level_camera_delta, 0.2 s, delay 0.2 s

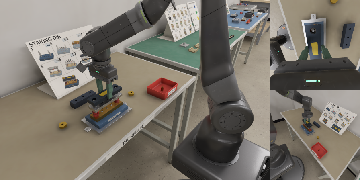R -121 419 624, 1 100 -1, -77 1 64, 44. Base. Camera 544, 0 54 84, 100 0 0

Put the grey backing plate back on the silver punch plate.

R500515500500500500490 B500500500
